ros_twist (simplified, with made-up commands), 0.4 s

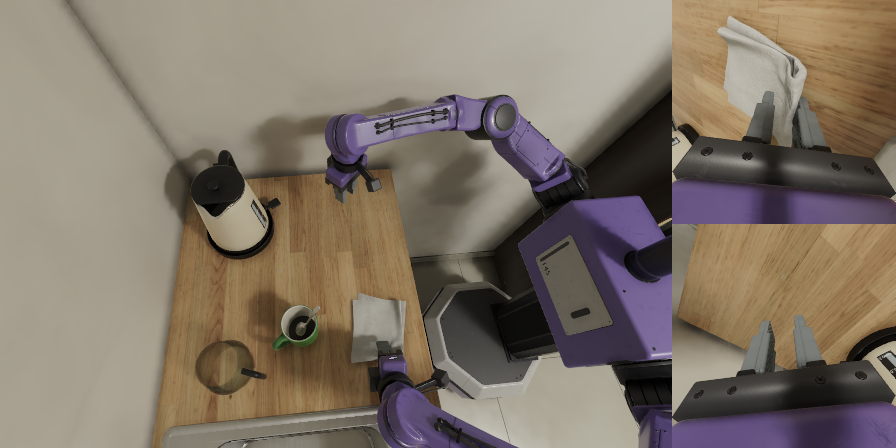R 620 -280 1032, 0 0 -100, 71 71 0, 26. L 570 98 938, -2 -57 -82, 3 82 -57, 26. Camera 686 167 1724, -4 -46 -89, -100 9 0

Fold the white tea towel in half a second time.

right_twist: {linear: {x: 0.000, y: 0.000, z: 0.000}, angular: {x: 0.00, y: 0.00, z: 0.00}}
right_gripper: {position: 0.026}
left_twist: {linear: {x: 0.001, y: 0.011, z: 0.007}, angular: {x: 0.07, y: -0.01, z: 0.00}}
left_gripper: {position: 0.026}
